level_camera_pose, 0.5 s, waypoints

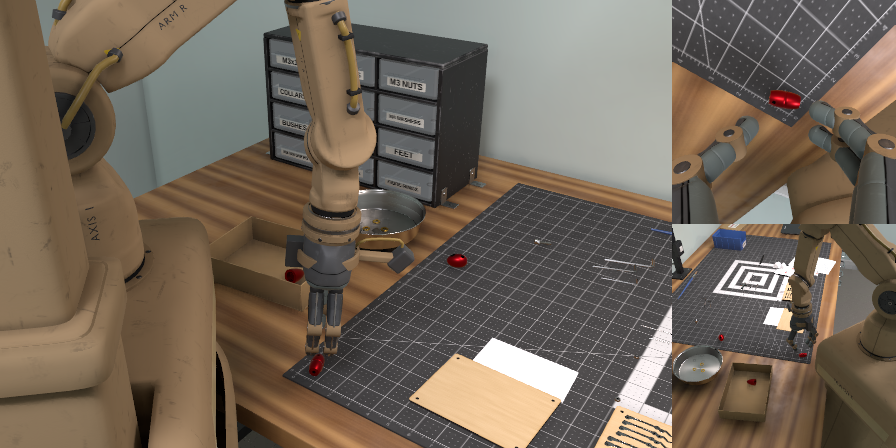R -24 482 651, -11 99 -2, 4 -2 -100, 33, tips 0 -24 122, 10 23 123, -10 23 123. Camera 536, -1 47 88, 100 1 0
R494620413489599498504498400033t500500500i500500500m500500500

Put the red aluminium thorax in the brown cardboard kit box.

R494630412489599498504498400033t500499500i500499500m500501500
